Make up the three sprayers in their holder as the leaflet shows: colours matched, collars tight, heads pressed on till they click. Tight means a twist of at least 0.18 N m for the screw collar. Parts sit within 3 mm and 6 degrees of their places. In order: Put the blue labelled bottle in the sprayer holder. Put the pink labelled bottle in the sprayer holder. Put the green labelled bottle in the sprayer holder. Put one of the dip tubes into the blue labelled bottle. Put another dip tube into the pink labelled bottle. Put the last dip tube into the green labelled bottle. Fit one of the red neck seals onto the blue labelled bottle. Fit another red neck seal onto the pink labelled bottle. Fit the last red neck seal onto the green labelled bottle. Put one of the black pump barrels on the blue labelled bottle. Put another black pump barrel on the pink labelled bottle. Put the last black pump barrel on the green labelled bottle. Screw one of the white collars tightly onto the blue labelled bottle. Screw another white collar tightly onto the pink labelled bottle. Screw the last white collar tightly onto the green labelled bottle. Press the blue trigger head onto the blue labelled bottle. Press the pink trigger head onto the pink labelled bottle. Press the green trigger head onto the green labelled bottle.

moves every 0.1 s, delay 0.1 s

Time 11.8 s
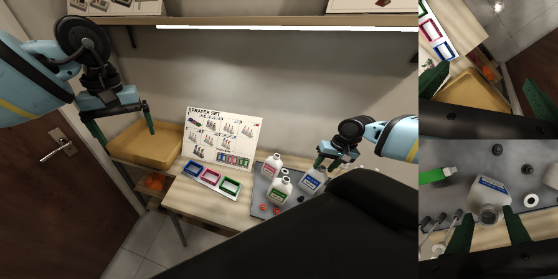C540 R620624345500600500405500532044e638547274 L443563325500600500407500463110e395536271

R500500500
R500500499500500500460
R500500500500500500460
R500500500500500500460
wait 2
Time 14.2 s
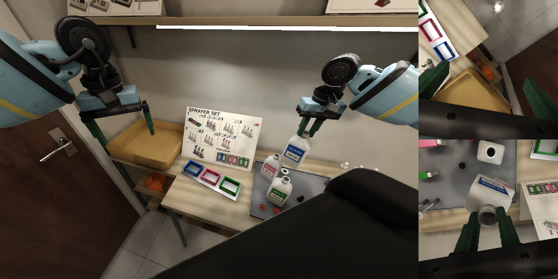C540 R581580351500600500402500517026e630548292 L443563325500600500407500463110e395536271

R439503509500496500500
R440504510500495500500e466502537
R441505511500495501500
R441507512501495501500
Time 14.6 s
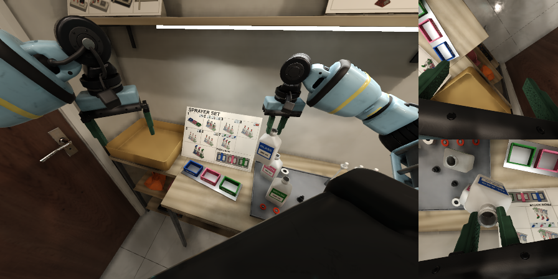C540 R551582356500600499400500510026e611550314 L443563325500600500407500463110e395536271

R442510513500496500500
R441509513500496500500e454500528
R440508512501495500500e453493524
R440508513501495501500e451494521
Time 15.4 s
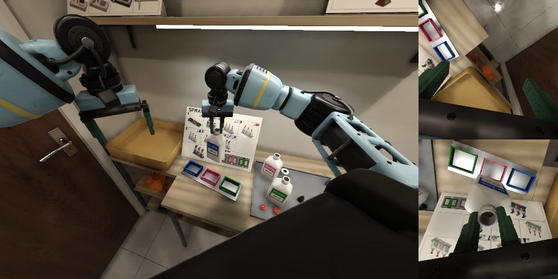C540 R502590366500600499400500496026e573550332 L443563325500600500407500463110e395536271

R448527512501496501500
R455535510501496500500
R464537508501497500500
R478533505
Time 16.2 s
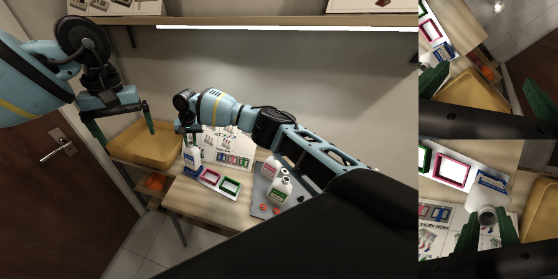C540 R477612372500600500400500490026e542559331 L443563325500600500407500463110e395536271

hold
R499506500
R499513501
R498519501
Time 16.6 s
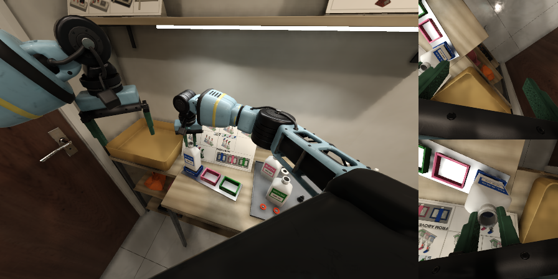C540 R477614372500600500400500490026e542560331 L443563325500600500407500463110e395536271

R498519500
R499517499e500505499
R500512500
R500506500
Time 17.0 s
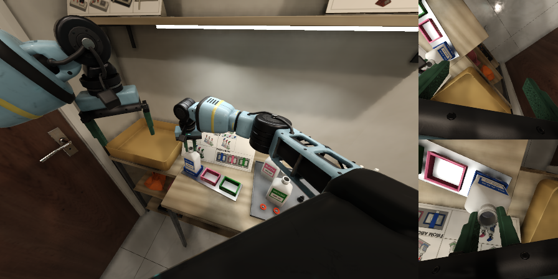C540 R476621372501600501400501490026e541563330 L443563325500600500407500463110e395536271

hold
hold
R499501500500500501516
hold
R500500500
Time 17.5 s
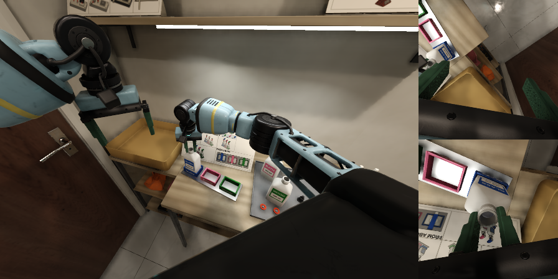C540 R476622372500600500400500490027e541564330 L443563325500600500407500463110e395536271

hold
R501498500
R501488500
R504478500
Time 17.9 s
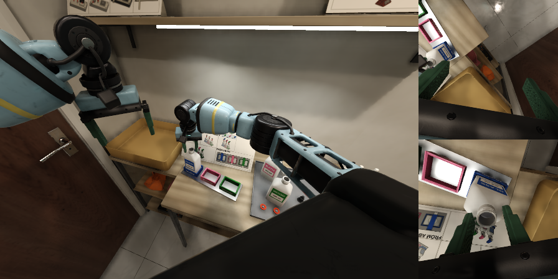C540 R476622372500600500400500490042e542564330 L443563325500600500407500463110e395536271

R519472499500501500505
R537473497500503500500
R553481496500504500500
R562490495499505500497e562496499
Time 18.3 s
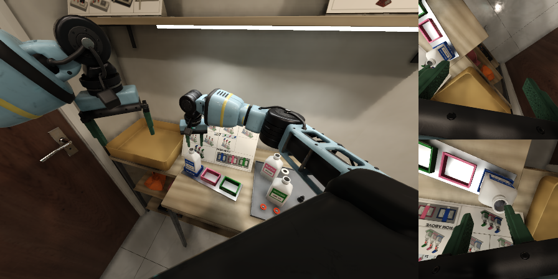C540 R485611371500600501400500492047e552559332 L443563325500600500407500463110e396536271

R565497495499505500500e562497494
R564499496499505500500e559498490
R565502494499505499500
R566504493499506499500
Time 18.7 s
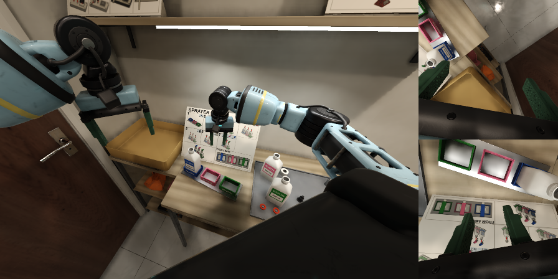C540 R515609369499600500400499501044e585558328 L443563325500600500407500463110e395537271

R565506492500506500500
R564508491500505500500
R565508492499505499500
R565506494499505500500
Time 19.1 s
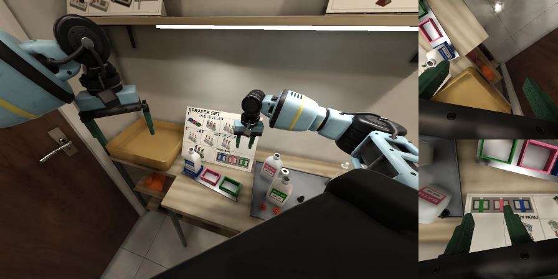C540 R541611365500600501400499508044e603559319 L443563325500600500407500463110e395536271

R565505496499505500500
R561503497500504500500
R547502497
R530502497500501499500
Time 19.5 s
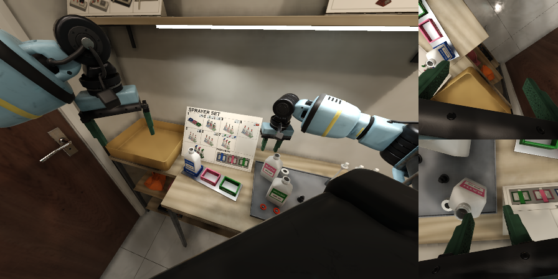C540 R571613363499600500401499515044e622556303 L443563325500600500407500463110e395536271

R514501499
R504500500
hold
hold
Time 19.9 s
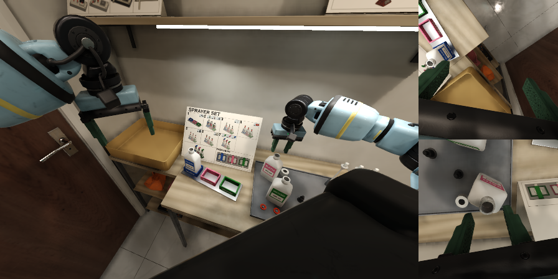C540 R577613363500600500401500516044e624555301 L443563325500600500407500463110e396536271

R500507500
R500514500
R501518499
R501519499e500500500
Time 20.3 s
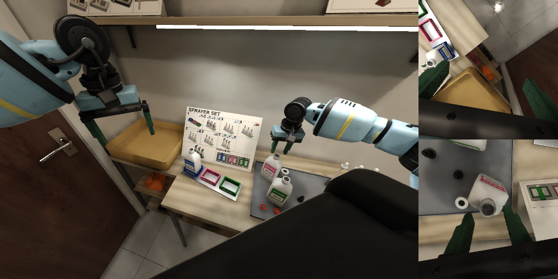C540 R577617363500600500401500516044e623556301 L443563325500600500407500463110e395536271

R501516499
R500509500
R499505500
hold
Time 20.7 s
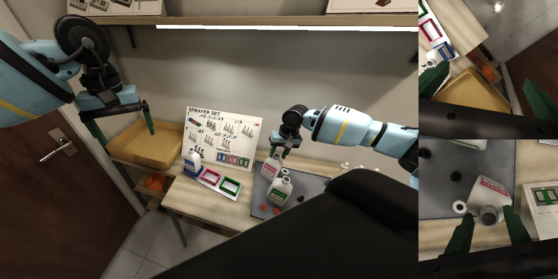C540 R577623362500600500401500516044e623556302 L443563325500600500407500463110e395536271

hold
R500499500500500500460
R500500500500500500460
R500500500500500501460
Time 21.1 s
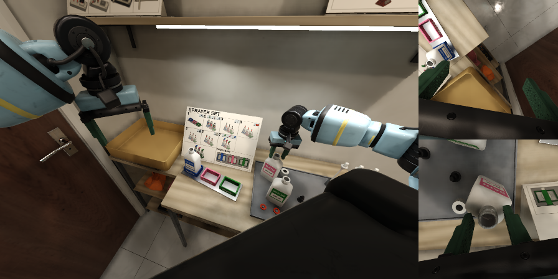C540 R577623362500600500401500516042e623557302 L443563325500600500407500463110e395536271

R500500500500500500473
R500500500500500500500
hold
hold
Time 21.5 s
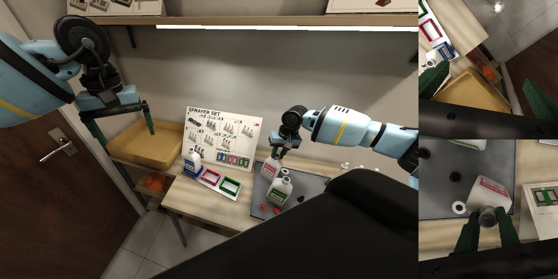C540 R577623362500600500401500516026e623557302 L443563325500600500407500463110e395536271

R500489501
R497478501500499500500
R487468499500498500500
R474466497499496500500
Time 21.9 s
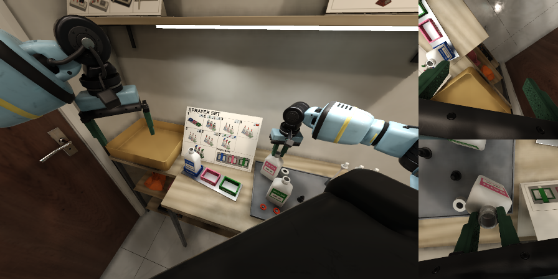C540 R576617363500600500401500515026e623555302 L443563325500600500407500463110e395536271

R458473496500494500500
R445484496500493500500
R440494497500493500500e469503529
R439500497500493500500e465503530
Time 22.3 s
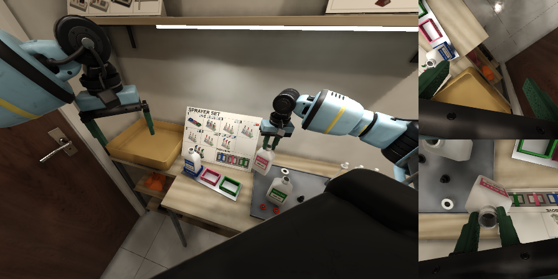C540 R556607361500600500400500506026e613556313 L443563325500600500407500463110e395536271

R440503496500493500500
R439506496500493500500
R439505497500493500500
R440506496500493500500
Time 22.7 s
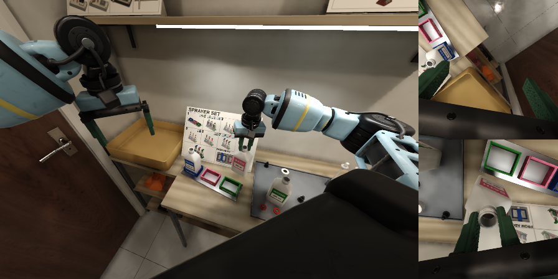C540 R533608359500600500400500497026e600558321 L443563325500600500407500463110e396536271

R442506496500494501500e453503517
R447504497500495501500e456501514
R459502498501496501500
R473504498500498500500
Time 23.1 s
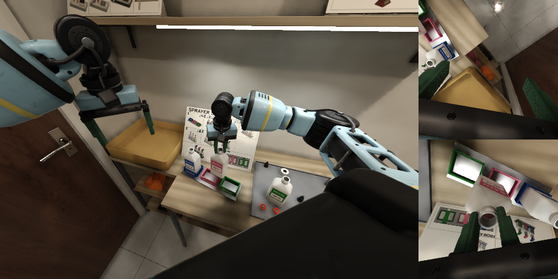C540 R507610358500600499401500487026e579560330 L443563325500600500407500463110e396536271

R486500499
hold
hold
hold
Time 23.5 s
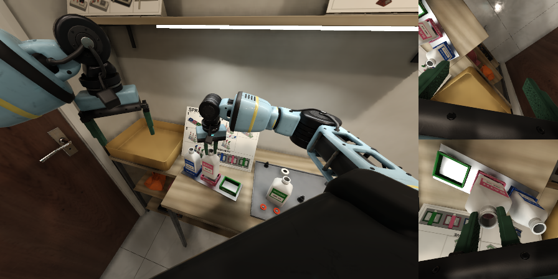C540 R500611357500600499401500485026e572561331 L443563325500600500407500463110e396536271

R501506501
R502514501
R502519500
R501519499501500500500
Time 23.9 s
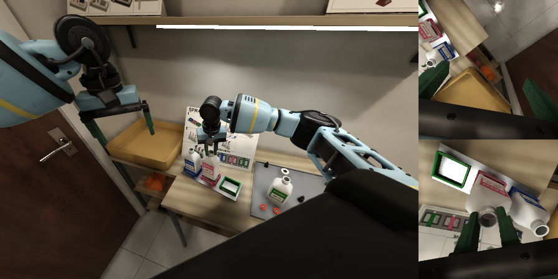C540 R500614358500600499401500485026e573562331 L443563325500600500407500463110e396536271

R499517499
R499514500
R499507500
hold
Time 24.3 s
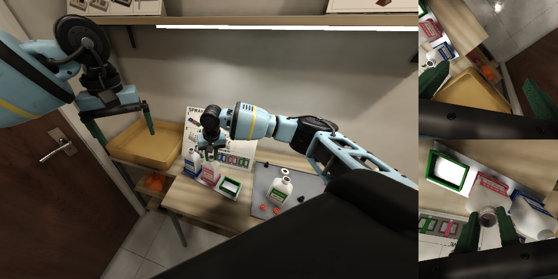C540 R500621357500600500401500486026e573566330 L443563325500600500407500463110e395536271

R500500500
hold
R500500500500500500516
hold
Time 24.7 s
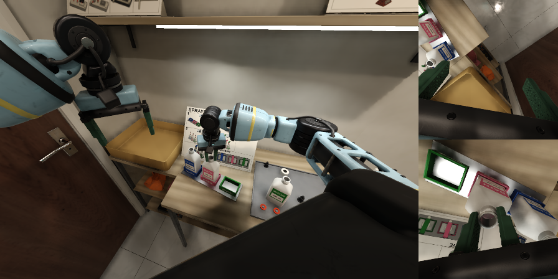C540 R500622357500600500401500485027e573566330 L443563325500600500407500463110e395536271

hold
hold
R500499500
R501490500
R504479500
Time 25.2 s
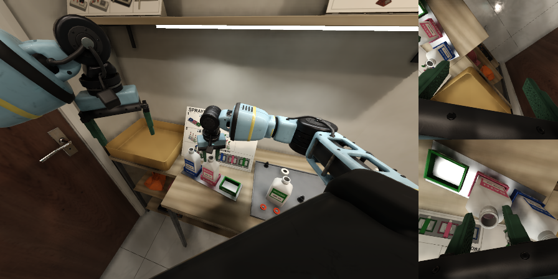C540 R500621357500600500401500485042e573566330 L443563325500600500407500463110e396536271

R516472496500500500505
R530473490500501500500e531485494
R545480484499502500500e545487488
R555488480499502500497
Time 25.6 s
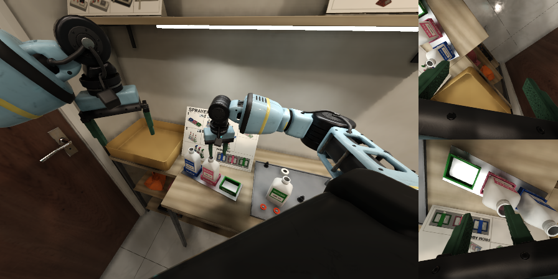C540 R510610355500600501401500486047e580561330 L443563325500600500407500463110e396536271

R558497477499502500500
R558500477500502500500
R556504478500502500500
R555507478499502499500
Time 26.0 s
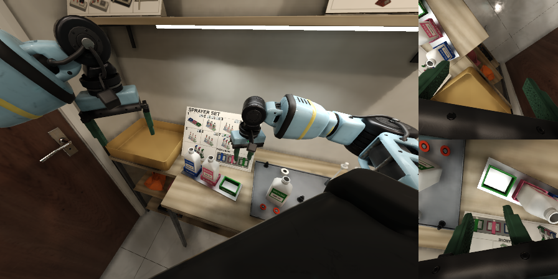C540 R535608345499600501401499489044e604558319 L443563325500600500407500463110e395536271

R556508478499502499500
R557507478499502500500
R555506479499502500500
R550505482
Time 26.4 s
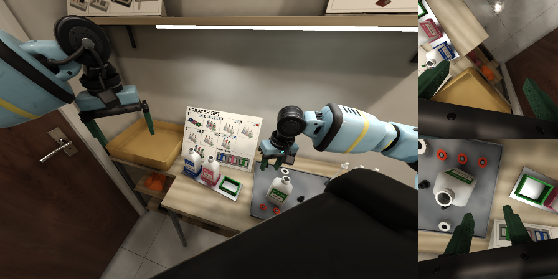C540 R562612334499600500400499493044e629553294 L443563325500600500407500463110e395536271

R539504487500501499500
R526503492
R513502497
hold
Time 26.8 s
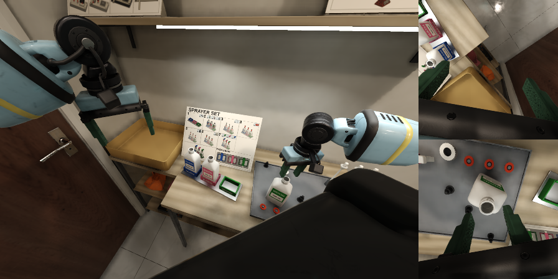C540 R575613330500600500400500494044e634549284 L443563325500600500407500463110e395536271

hold
hold
R499506501
R497513502
R498518502
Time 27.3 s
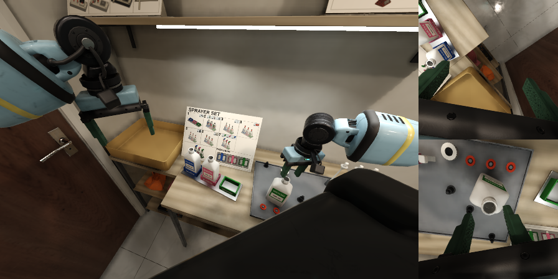C540 R575615331500600500400500494044e634549284 L443563325500600500407500463110e395536272

R499519501
R499516500
R499511500
R500505501
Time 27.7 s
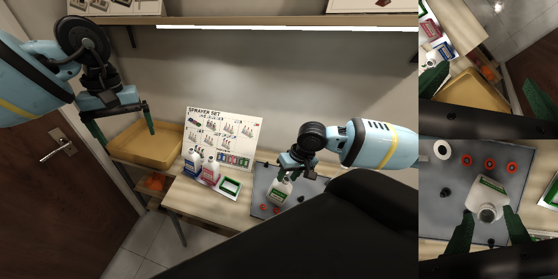C540 R574622331500600500400500494044e634550285 L443563325500600500407500463110e395536271

hold
R500500500
R500500500500500501460
R500500500500500501460
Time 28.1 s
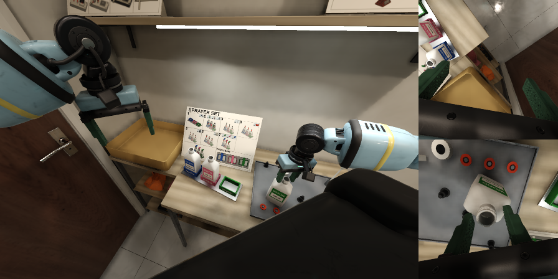C540 R574623331500600500400500494043e634551285 L443563325500600500407500463110e395536271

R500500500500500500464
hold
hold
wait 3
R499491500
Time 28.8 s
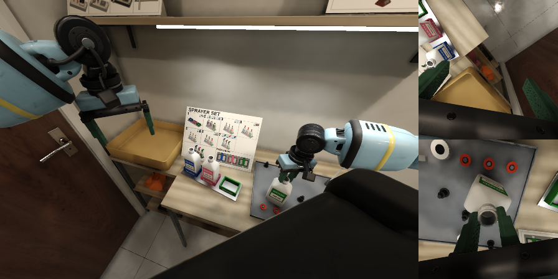C540 R574623331500600500400500494026e634551285 L443563325500600500407500463110e395536271

R496481501
R482475505500499500500
R466475509500498500500
R453482513500497500500e474511542
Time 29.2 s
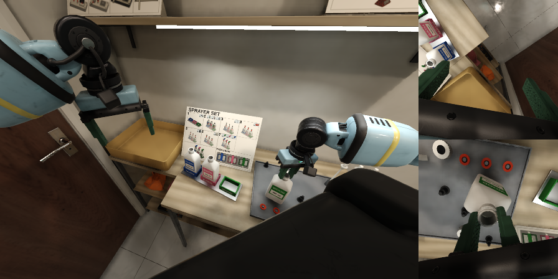C540 R570616332499600500400499493026e632551288 L443563325500600500407500463110e395536272

R445490515500497500500
R441495517500496500500
R442499517500496500500
R443500517500497500500
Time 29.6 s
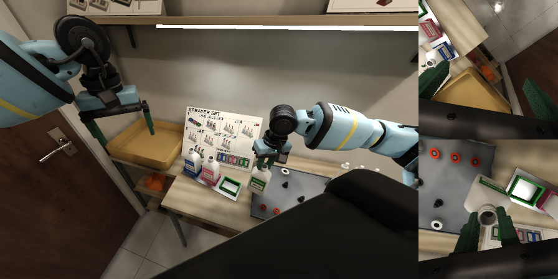C540 R548611338500600500401500488026e618556307 L443563325500600500407500463110e396536271

R449501516500498500500
R463500511
R476498506501499501500
R489498502
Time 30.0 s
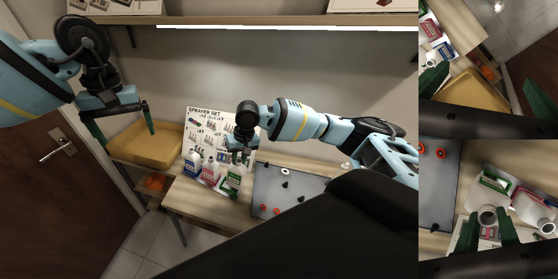C540 R526611345501600499401500485026e599560321 L443563325500600500407500463110e396536271

hold
hold
hold
R501508499
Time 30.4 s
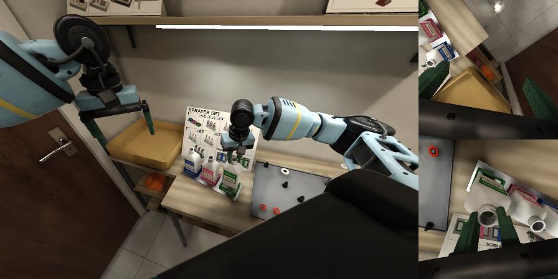C540 R523610345500600500401500484026e597560323 L443563325500600500407500463110e395536271

R502516499
R502521498e503505497
R501522498500500501500e503505497
R500519499
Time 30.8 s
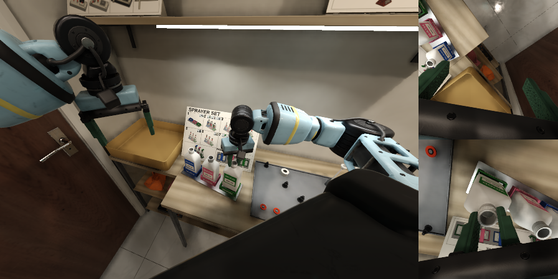C540 R524617345499600500401499484026e598562322 L443563325500600500407500463110e395536271

R500516500
R499508500
hold
hold
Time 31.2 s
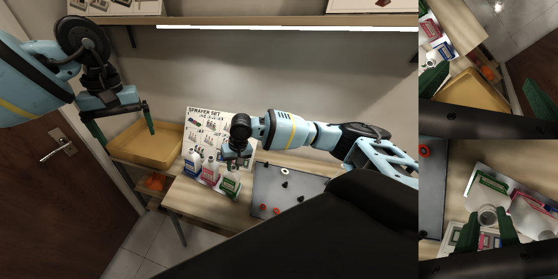C540 R523623345499600500401499484026e597565322 L443563325500600500407500463110e395536271

R500503499499500501500
hold
R500500500500500500500
hold
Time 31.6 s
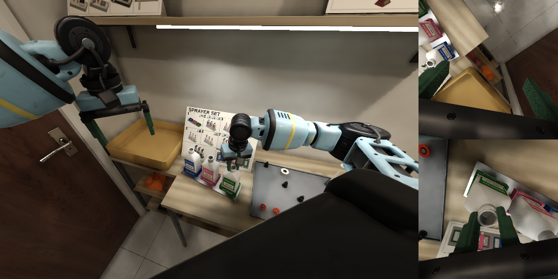C540 R523623345499600500401499484026e598565322 L443563325500600500407500463110e395536271

hold
hold
R500500500500500500516
hold
hold
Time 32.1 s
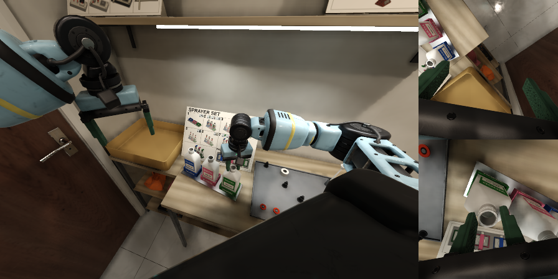C540 R523623345499600500401499484041e598565322 L443563325500600500407500463110e395536271

hold
hold
R501492499
R503482499499500501486
R515474500
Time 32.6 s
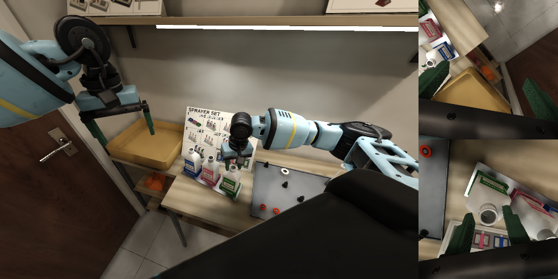C540 R524620345499600500401499484042e598564322 L443563325500600500407500463110e395536271

R531472501500500500500
R546477501
R556484499
R560492499
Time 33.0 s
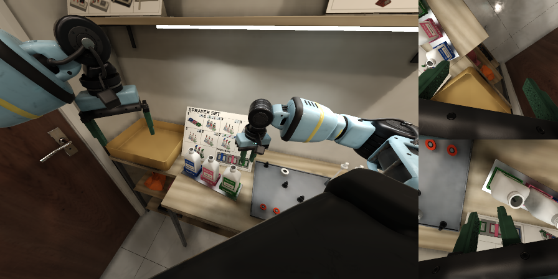C540 R539609345498600500401498484028e609559316 L443563325500600500407500463110e396536271

R561497502
R562500503500500499500
R564502502
R565504502
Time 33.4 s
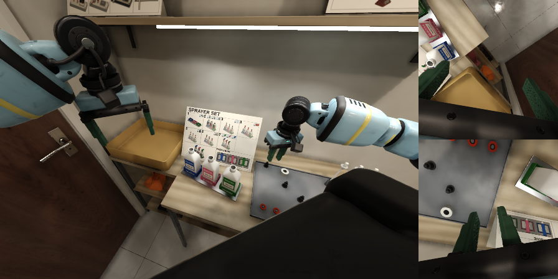C540 R570608346499600500401499484028e629552294 L443563325500600500407500463110e395536271

R564505502
R562506504
R562506506500500499500
R561504507e508496480
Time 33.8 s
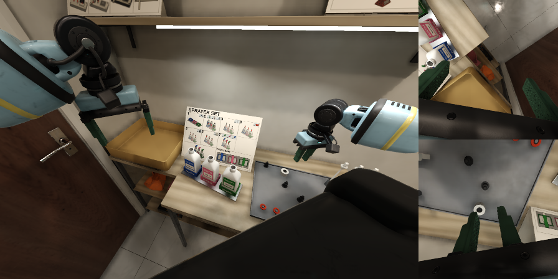C540 R598611347499600500401499484028e636547280 L443563325500600500407500463110e395536271

R560502505
R561501502
R563501499500500499500
R562500500
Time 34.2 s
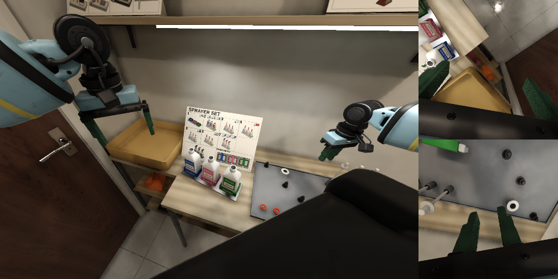C540 R626611348499600500401499484028e638545273 L443563325500600500407500463110e395536271

R558499502
R545500503
R531501503
R516501502
